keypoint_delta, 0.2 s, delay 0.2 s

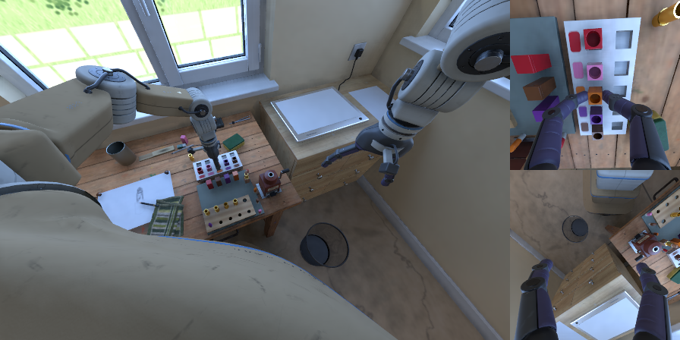R 255 369 228, 0 100 0, -93 0 37, 126, tips 0 -74 146, 0 74 147. L -170 624 428, 0 100 0, -37 0 93, 17, tips 0 17 146, 0 -16 147. Base. Camera 667, 0 84 54, 100 0 0

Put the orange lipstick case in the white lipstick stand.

R500500500500500500500500500 L500501500495499512505499488t500506500i500493500 B500500500
